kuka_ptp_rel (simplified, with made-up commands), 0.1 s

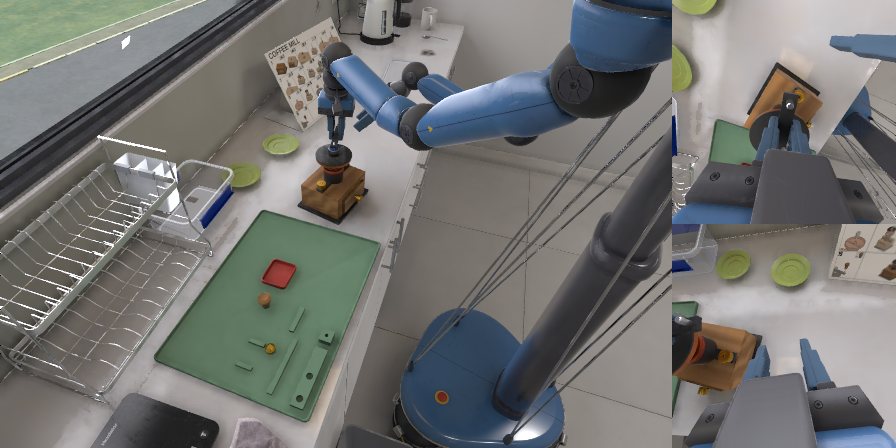R joints 1 11 95 15 -68 -22, 640 -168 1024, 62 24 -75, 36 -93 0, 44. L joints -23 45 57 0 -102 -44, 635 -18 1063, 0 0 -100, -92 -39 0, 17. Torso joints 822. Base. Camera 91 845 1737, 37 -59 -71, -84 -54 1

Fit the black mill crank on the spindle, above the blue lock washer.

L: PTP_REL {A1 0.12, A2 0.03, A3 -0.25, A4 0.00, A5 0.22, A6 -0.12}
L: GRIP(0.0)
